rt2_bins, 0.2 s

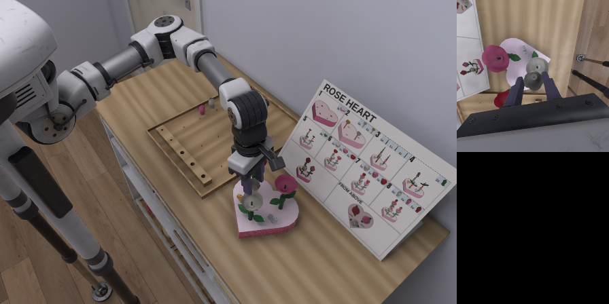R 432 -435 188, -2 -14 -99, -99 11 0, 38. Base. Camera 3 -637 858, 55 35 -76, 54 -84 0

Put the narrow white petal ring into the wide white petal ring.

0 127 128 126 128 128 128 252 128 128 128
